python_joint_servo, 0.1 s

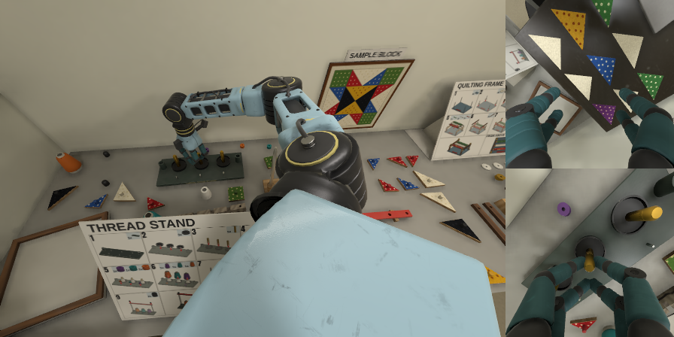R joints 61 63 -74 81 79 -77 -154, 496 -407 67, 0 0 -100, -99 15 0, 7, tips 18 -12 130, 19 11 130, -19 5 130, -19 -5 130. L joints 121 69 -106 109 -76 98 122, 435 315 313, 0 0 -100, 13 99 0, 80, tips 18 48 131, 19 -48 131, -19 -49 131, -19 48 131. Torso joints 739. Base. Head -64 52. Camera 88 -68 631, 27 -55 -79, -90 -44 0
right.servo_j([1.060, 1.104, -1.300, 1.417, 1.376, -1.348, -2.687])
right.gripper.move(0.007)
right.move_thumb(0.018, -0.012, 0.130)
right.move_index(0.019, 0.011, 0.130)
right.move_middle(-0.019, 0.005, 0.130)
right.move_ring(-0.019, -0.005, 0.130)
left.servo_j([2.108, 1.208, -1.857, 1.894, -1.326, 1.714, 2.121])
left.gripper.move(0.080)
left.move_thumb(0.018, 0.048, 0.131)
left.move_index(0.019, -0.048, 0.131)
left.move_middle(-0.019, -0.049, 0.131)
left.move_ring(-0.019, 0.048, 0.131)
torso.move(0.739)
base.move(0.000, 0.000, 0.000)
head.move(-1.111, 0.910)

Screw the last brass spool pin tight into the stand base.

right.servo_j([1.061, 1.107, -1.296, 1.422, 1.377, -1.354, -2.651])
right.gripper.move(0.000)
right.move_thumb(0.018, 0.013, 0.117)
right.move_index(0.019, -0.025, 0.105)
right.move_middle(-0.019, -0.029, 0.104)
right.move_ring(-0.019, 0.028, 0.104)
left.servo_j([2.109, 1.211, -1.857, 1.898, -1.326, 1.715, 2.122])
left.gripper.move(0.081)
left.move_middle(-0.019, -0.048, 0.131)
